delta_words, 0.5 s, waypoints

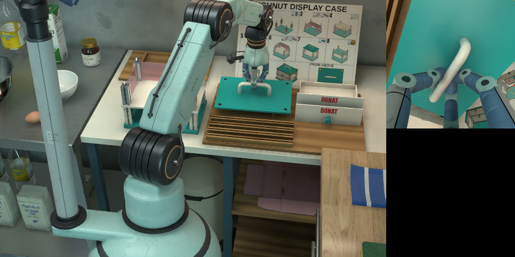R 173 1003 1522, 0 100 0, 19 0 98, 2, tips 0 -15 146, 5 4 145, -4 4 146. Base. Camera 1088, -2 61 79, 100 3 0

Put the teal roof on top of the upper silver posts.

R left 13 up 48 near 40 open 38t500532478i466480465m535479462
